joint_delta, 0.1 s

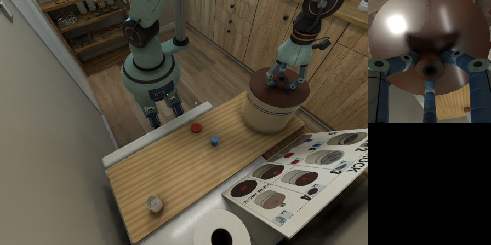R joints -33 30 75 -4 69 80, 475 310 214, 0 0 -100, 71 -71 0, 39, tips 0 -28 146, 24 14 146, -23 14 146. Torso joints 278. Base. Camera 732 -158 647, -52 20 -83, 46 88 -8

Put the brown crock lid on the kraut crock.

R500501502500496500485t500527487i469480481m529483482 B500500500
